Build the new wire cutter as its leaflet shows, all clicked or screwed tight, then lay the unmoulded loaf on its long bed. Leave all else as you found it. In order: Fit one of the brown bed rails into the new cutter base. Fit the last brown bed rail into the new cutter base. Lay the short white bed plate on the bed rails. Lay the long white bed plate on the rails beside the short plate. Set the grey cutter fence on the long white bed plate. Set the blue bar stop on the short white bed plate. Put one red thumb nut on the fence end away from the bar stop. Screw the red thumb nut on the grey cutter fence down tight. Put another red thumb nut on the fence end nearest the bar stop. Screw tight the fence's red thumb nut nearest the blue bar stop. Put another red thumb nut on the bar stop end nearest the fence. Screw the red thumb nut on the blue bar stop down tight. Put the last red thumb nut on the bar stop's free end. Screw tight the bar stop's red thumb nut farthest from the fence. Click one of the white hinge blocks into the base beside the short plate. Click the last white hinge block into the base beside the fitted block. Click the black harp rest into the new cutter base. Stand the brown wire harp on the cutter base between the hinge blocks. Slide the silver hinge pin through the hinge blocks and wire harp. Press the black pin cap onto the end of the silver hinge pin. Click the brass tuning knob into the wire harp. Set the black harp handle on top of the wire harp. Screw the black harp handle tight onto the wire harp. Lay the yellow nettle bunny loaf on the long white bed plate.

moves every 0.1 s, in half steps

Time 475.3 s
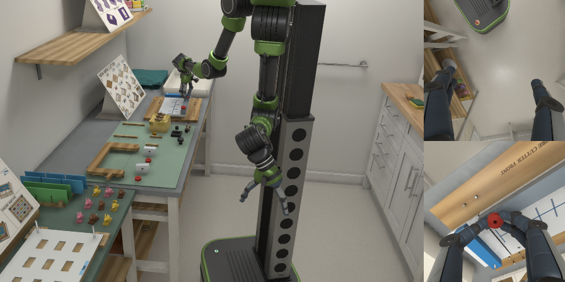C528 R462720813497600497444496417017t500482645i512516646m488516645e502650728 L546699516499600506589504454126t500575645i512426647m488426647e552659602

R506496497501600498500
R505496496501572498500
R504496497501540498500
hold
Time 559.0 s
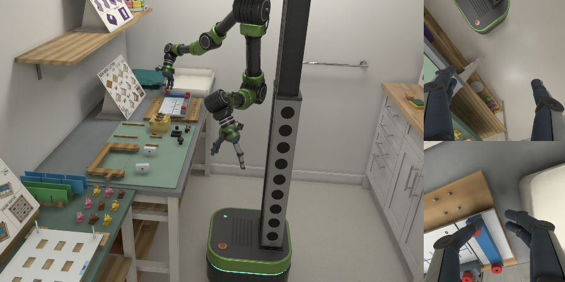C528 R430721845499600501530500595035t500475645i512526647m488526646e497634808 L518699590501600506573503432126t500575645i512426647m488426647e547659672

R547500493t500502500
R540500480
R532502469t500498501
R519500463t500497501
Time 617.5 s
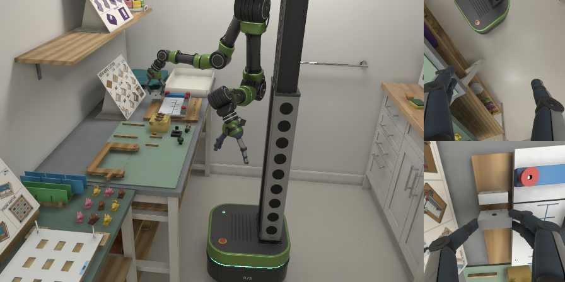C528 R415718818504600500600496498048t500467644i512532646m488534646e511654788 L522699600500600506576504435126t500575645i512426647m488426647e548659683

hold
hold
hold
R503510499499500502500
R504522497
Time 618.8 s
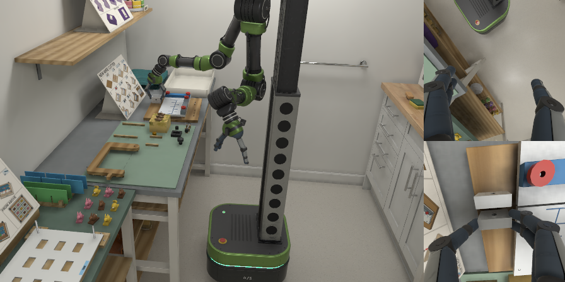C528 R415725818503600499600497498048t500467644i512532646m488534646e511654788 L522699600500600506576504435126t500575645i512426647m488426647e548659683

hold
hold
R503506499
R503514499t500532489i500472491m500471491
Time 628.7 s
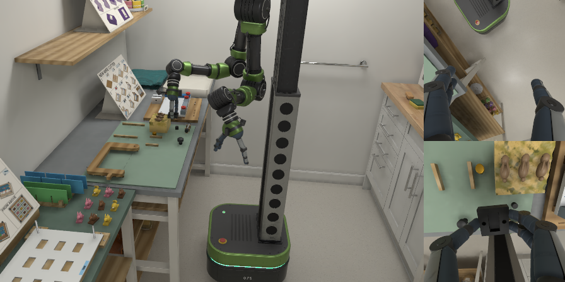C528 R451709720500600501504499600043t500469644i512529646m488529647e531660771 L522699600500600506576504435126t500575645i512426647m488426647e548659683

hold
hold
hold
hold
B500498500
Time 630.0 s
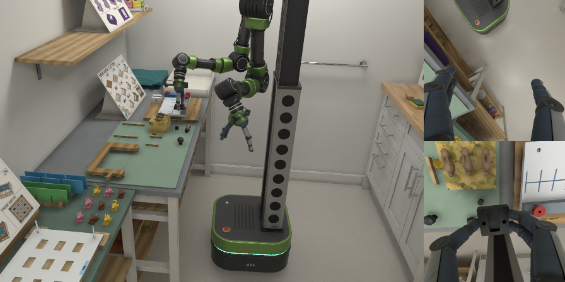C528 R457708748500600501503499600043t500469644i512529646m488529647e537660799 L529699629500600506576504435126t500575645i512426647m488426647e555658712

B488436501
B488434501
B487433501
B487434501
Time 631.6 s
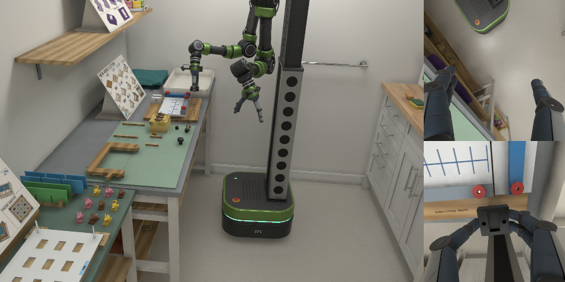C528 R473708819500600502502498600043t500469644i512529646m488529647e552660871 L546699700500600506577504436126t500575645i512426647m488426647e571659783

Rt500532488i500472490m500472490
hold
hold
hold
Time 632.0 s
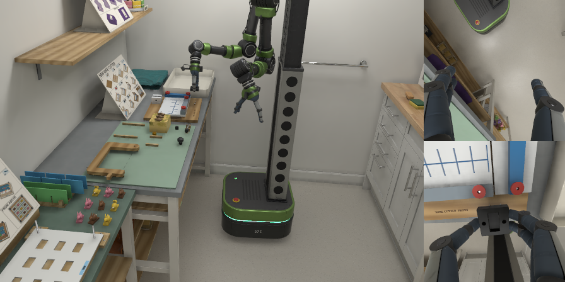C528 R474708819500600501502499600043t500469644i512529646m488529647e553660871 L546699700500600506577504436126t500575645i512426647m488426647e571659783

hold
hold
R523488499
R543482500
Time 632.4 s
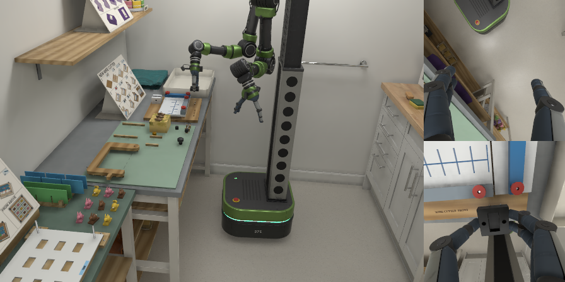C528 R474708819500600502502498600043t500469644i512529646m488529647e553660871 L546699700500600506577504436126t500575645i512426647m488426647e571659783

R551498502502502501500
R541526503503502499500
R512556504
R484572505501502498500
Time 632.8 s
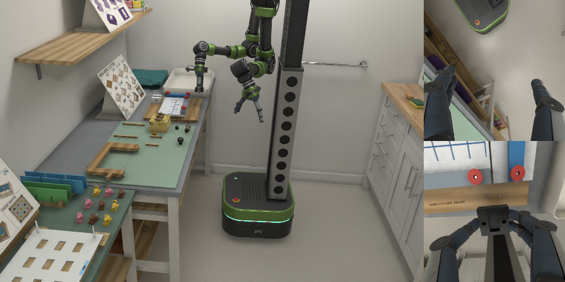C528 R481711819500600503503497600043t500469644i512529646m488529647e558660873 L546699700500600506577504436126t500575645i512426647m488426647e571659783

R470570505
R471556503
R478540502
R485528503
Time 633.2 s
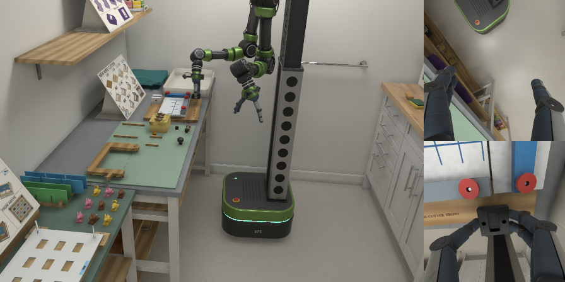C528 R476721819501600503503497600043t500469644i512529646m488529647e554660871 L546699700500600506577504436126t500575645i512426647m488426647e571659783

R492518503
hold
hold
hold
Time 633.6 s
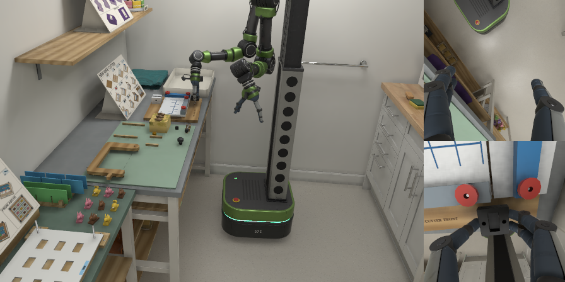C528 R474724820501600503503497600043t500469644i512529646m488529647e553660871 L546699700500600506577504436126t500575645i512426647m488426647e571659783

hold
R501512503
R500524504502500501500
R500526504
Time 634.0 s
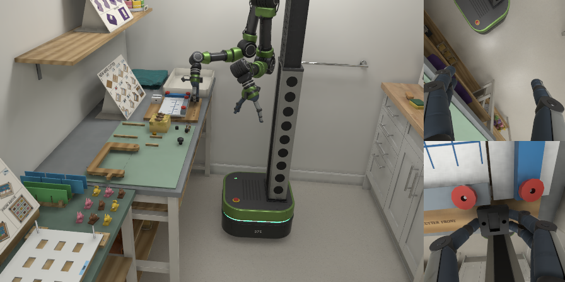C528 R474726820501600503503497600043t500469644i512529646m488529647e553660871 L546699700500600506577504436126t500575645i512426647m488426647e571659783

R501522503
R502516501
R502514501
R502516501
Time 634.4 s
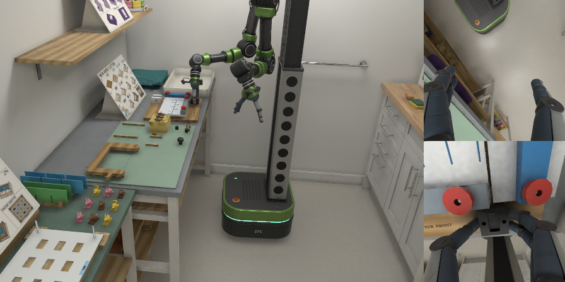C528 R474729820501600504503496600043t500469644i512529646m488529647e552659871 L546699700500600506577504436126t500575645i512426647m488426647e571659783

R502516501499500502500
R501516503
hold
hold
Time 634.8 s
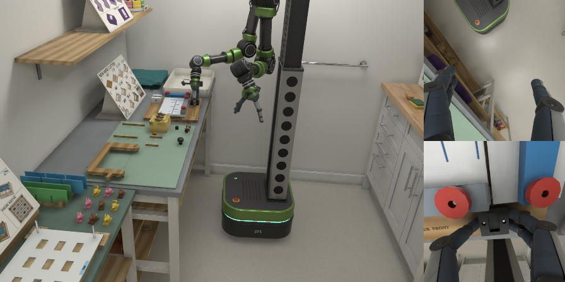C528 R474731820500600503503497600043t500469644i512529646m488529646e552659871 L546699700500600506577504436126t500575645i512426647m488426647e571659783

hold
R500506500
R500514500
R500522500
R499528502
R501536503
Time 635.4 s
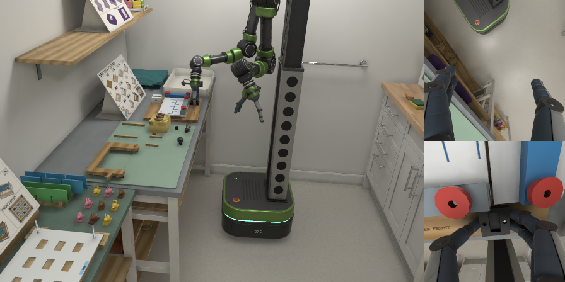C528 R474732820500600502504498600043t500470644i512530646m488530646e552659870 L547699700500600506577504436126t500575645i512426647m488426647e571658783

R500540504
R500542504
hold
Ri500471492m500471492
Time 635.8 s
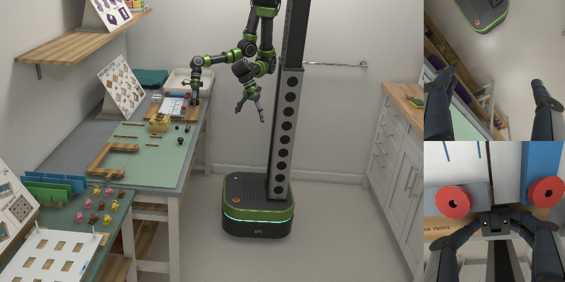C528 R474732820499600502504498600043t500471643i512531646m488531646e551659870 L547699700500600506577504436126t500575645i512426647m488426647e571658783

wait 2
R500528504
R500514504
R500502504
R500490504
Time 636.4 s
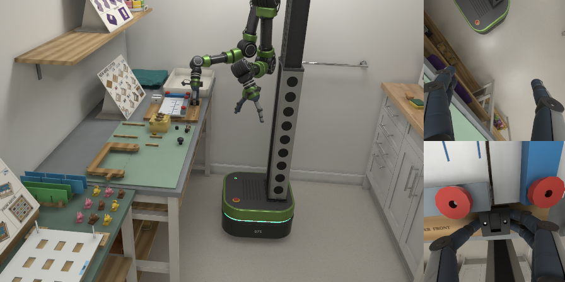C528 R474732820500600503504497600043t500471643i512531646m488531646e552660870 L547699700500600506577504436126t500575645i512426647m488426647e571659783

R500488504
hold
Rt500532487i500473491
hold
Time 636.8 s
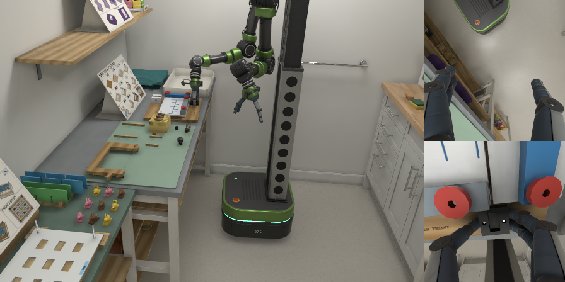C528 R474732820500600504503496600043t500469644i512530646m488530647e552660871 L546699700500600506577504436126t500575645i512426647m488426647e571659783

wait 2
Rt500517495i500486497m500486497
Rt500499500i500499500m500499500
Rt500498500i500501500m500501500
Rt500498500i500502500m500502500
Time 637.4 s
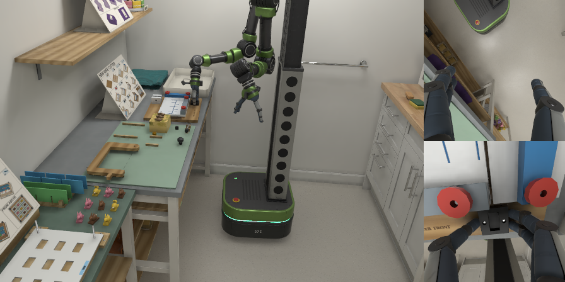C528 R474730820500600503504497600048t500467644i512532647m488532647e552659871 L546699700500600506577504436126t500575645i512426647m488426647e571659783

Rt500497500i500503500m500503500
Rt500494500i500507499m500507499
Rt500495501i500506500
hold
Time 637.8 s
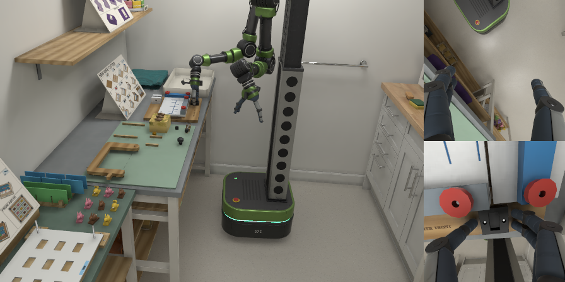C528 R474730820500600503504497600059t500461645i512537647m488538646e552659871 L546699700500600506577504436126t500575645i512426647m488426647e571659783

hold
hold
R504492502
R502478501
R501456507500502500500t500505500i500495499m500495500
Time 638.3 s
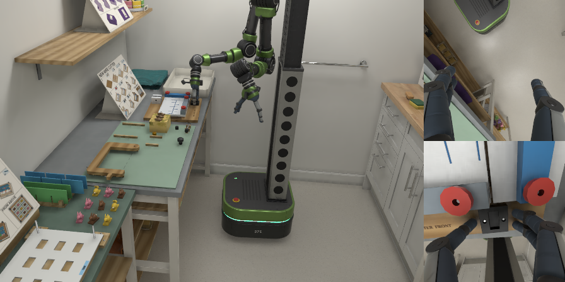C528 R474729820500600503503497600061t500461645i512538647m488539646e552660871 L546699700500600506577504436126t500575645i512426647m488426647e571659783

R497434519500508500500
R491426547502518501500t500505500i500495500m500495500
R483434581502530501500t500501500i500499500m500499500
R476448611504542502500t500508499i500494500m500494500
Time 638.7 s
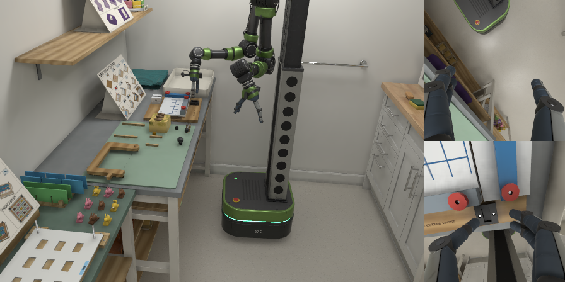C528 R472718826500600504512496599051t500466645i512533646m488534646e555660873 L546699700500600506577504436126t500575645i512426647m488426647e571659783

R472460627504548502500t500501500i500499500m500498500
R471470634505550503500t500508498i500494499m500494499
R469476633505550503500t500498500i500501500m500501500
R469482633505550503500t500497501m500501501
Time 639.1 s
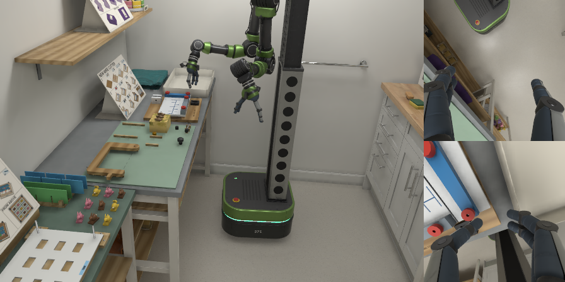C528 R467713848500600505539495592042t500471644i512529646m488530646e559660875 L546699700500600506577504436126t500575645i512426647m488426647e571659783

R470484631505550503500m500502501
R470486631505550503500
R469488633504550505500
R469490633504550505500
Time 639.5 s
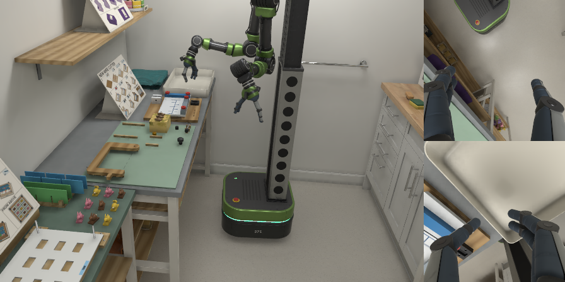C528 R462710870501600507564494576048t500467646i512532646m488532647e559660877 L546699700500600506577504436126t500575645i512426647m488426647e571659783

R469492633505550503500
R470492631505550503500
R470492631505550503500
R470494631505548503500
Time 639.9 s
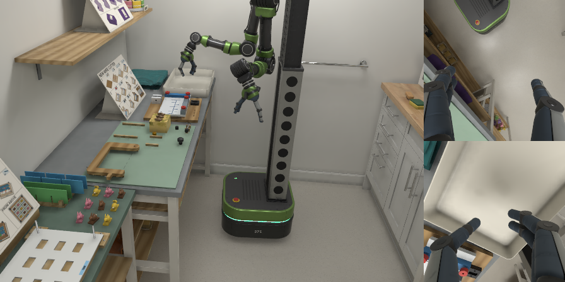C528 R457709893502600509584494554048t500467646i512532646m488532647e555660879 L546699700500600506577504436126t500575645i512426647m488426647e571659783

R470496631505548503500
R469496630505550503500
R469496630505550503500
R469498633505550503500
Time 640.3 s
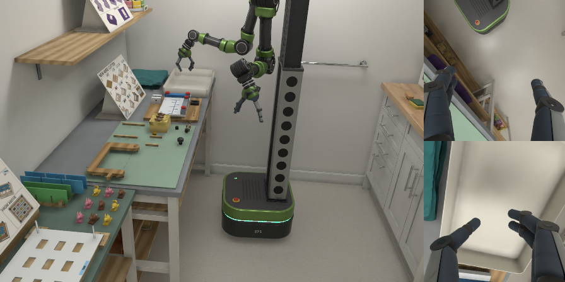C528 R452709915503599510596494528048t500467646i512532646m488532647e547659883 L546699700500600506577504436126t500575645i512426647m488426647e571659783

R470500631504550505500
R469500633504550505500
R469502633505550503500
R469502633505550503500
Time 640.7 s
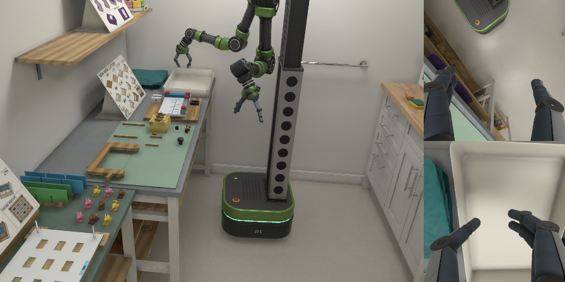C528 R447709937505599511600495499048t500467646i512532646m488532647e538655891 L546699700500600506577504436126t500575645i512426647m488426647e571659783

R470506631505550503500
R472510619505544503500
R476514598505536503500
R486514567504526502500
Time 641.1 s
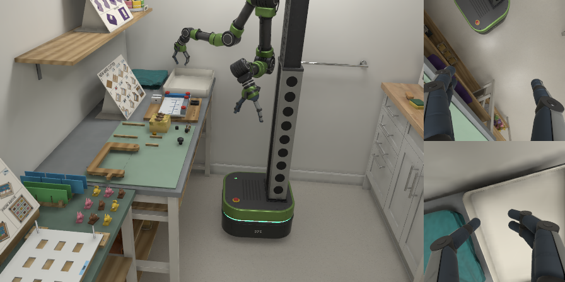C528 R442711958507599511596496472048t500467646i512532646m488532647e528649900 L546699700500600506577504436126t500575645i512426647m488426647e571659783

R493508535504514502500
hold
hold
hold
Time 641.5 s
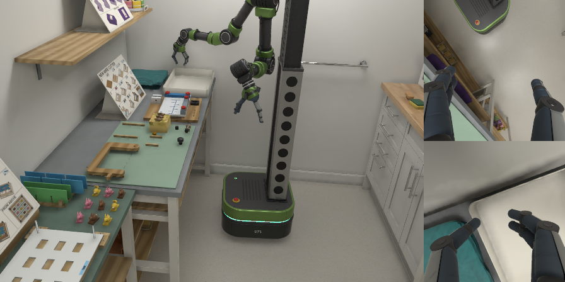C528 R441712961508599515594498466048t500467646i512532646m488532647e526648902 L546699699500600506577504436126t500575645i512426647m488426647e571659783

hold
hold
B500502500
B501506501
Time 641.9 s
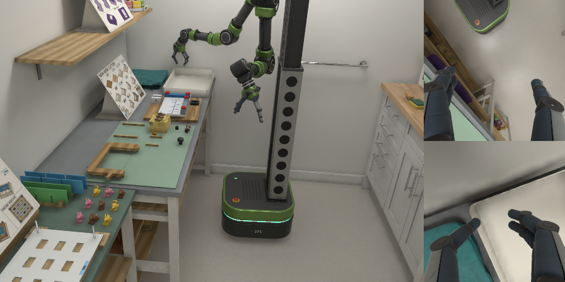C528 R441712962508598516594498466048t500467646i512532646m488532647e526648901 L546699700500600506577504436126t500575645i512426647m488426647e571659783

B502510501
B504514502
B505519503
B505524504
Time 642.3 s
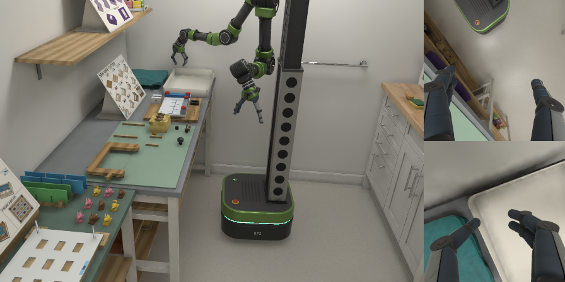C528 R439712957507599513594498467048t500467646i512532646m488532647e523648896 L545699694500600506577503436126t500575645i512426647m488426647e569659777

B506527504
B507531505
B508534505
B508538505
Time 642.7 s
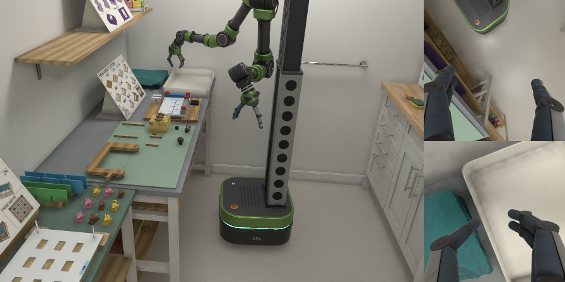C528 R433712941507599513595497468048t500467646i512532646m488532647e519648882 L544699680500600506578504437126t500575645i512426647m488426647e567659764

B509541506
B510545507
B511548507
B511552507
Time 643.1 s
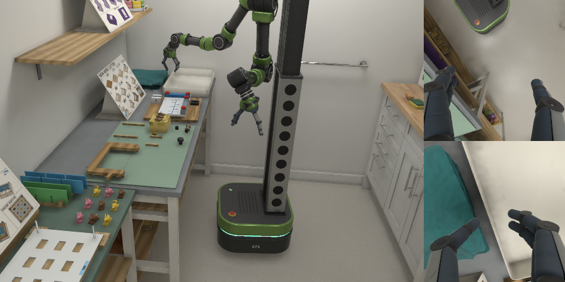C528 R426712919507599513595497470048t500467646i512532646m488532647e513648861 L542699660500600506579503439126t500575645i512426647m488426647e563659744

B512555507
B513557508
B513559508
B514562509
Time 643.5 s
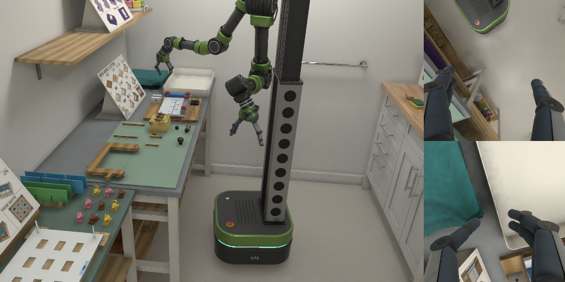C528 R418712890506599513596497473048t500467646i512532646m488532647e506648835 L539699634500600506580504441126t500575645i512426647m488426647e559659719

B514564509
B515566509
B515568509
B515569510
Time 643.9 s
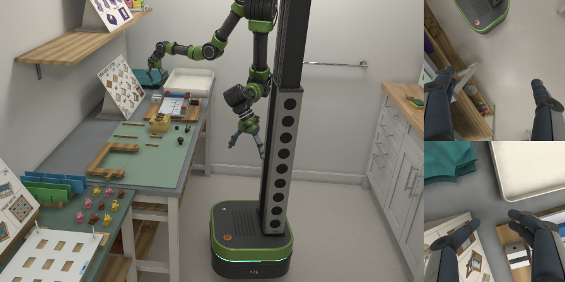C528 R409712856506599513597497475048t500467646i512532646m488532647e499648804 L538699604500600506582503443126t500575645i512426647m488426647e555659689

B515570510
B516571510
B516572510
B516573510
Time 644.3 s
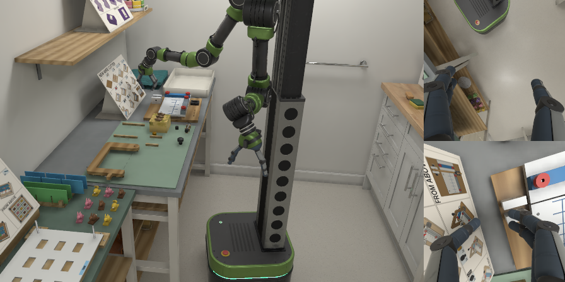C528 R401712819506599513598497478048t500467646i512532646m488532647e492648770 L537699572500600506584504446126t500575645i512426647m488426647e551659657

B516574510
B516573510
B516573510
B516572510
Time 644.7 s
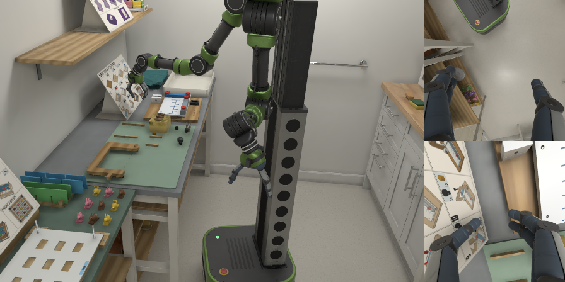C528 R393712781505599514598497481048t500467646i512532646m488532647e486648735 L537699538499600506585504448126t500575645i512426647m488426647e549659624

B516572510
B516571510
B515570510
B515568509
